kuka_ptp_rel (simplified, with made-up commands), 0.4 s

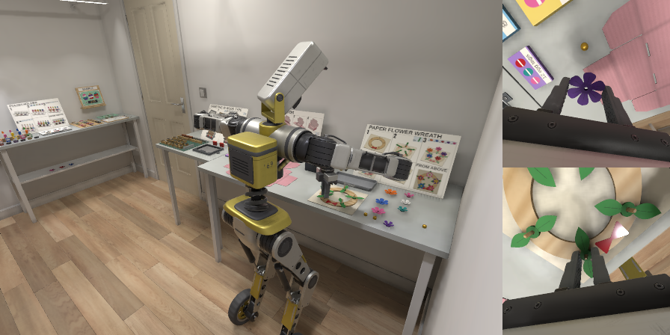R joints 70 35 -93 127 -111 88 -61, 293 -89 36, -1 0 -100, -44 -90 0, 17. L joints 105 97 -114 82 89 -81 -46, 305 610 82, 0 0 -100, -53 -85 0, 52. Torso joints 395. Base. Camera -666 -711 672, 58 70 -40, 76 -65 -4

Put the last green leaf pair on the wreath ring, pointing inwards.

R: PTP_REL {A1 -0.99, A2 -0.09, A3 -0.89, A4 -0.79, A5 -1.50, A6 -0.89, A7 -0.33}
R: GRIP(6.9)
L: GRIP(41.9)
